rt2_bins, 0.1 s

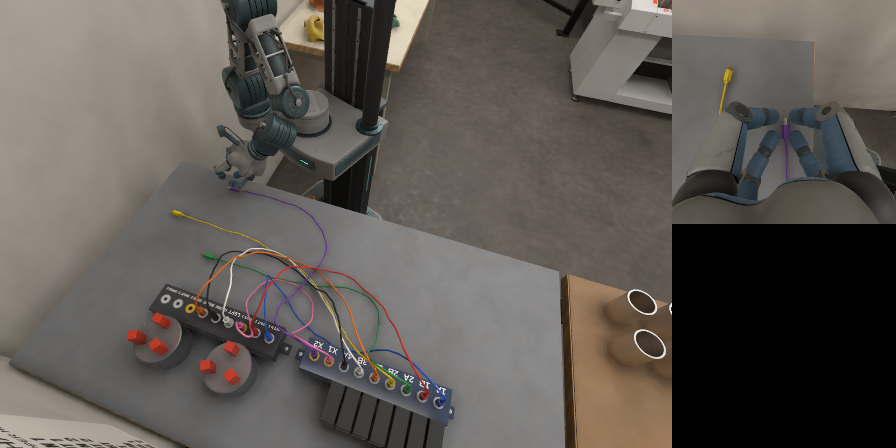R 381 -3 79, 32 -58 -75, -86 14 -48, 26, tips 0 -22 157, 23 0 157, 0 22 157, -22 0 157. Base. Camera 672 662 806, -42 -36 -83, -67 74 2

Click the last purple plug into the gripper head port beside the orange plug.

0 128 128 128 127 128 128 214 128 128 128 128 128 128 128 128 128 128 128 128 128 128 128
